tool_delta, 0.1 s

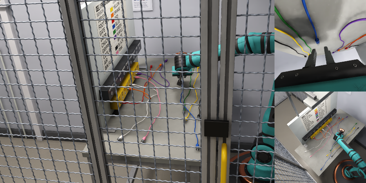R 184 849 1764, 4 69 73, -100 -1 7, 27. Camera 901, -4 47 88, 100 9 0

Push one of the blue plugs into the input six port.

R502496504504500502500
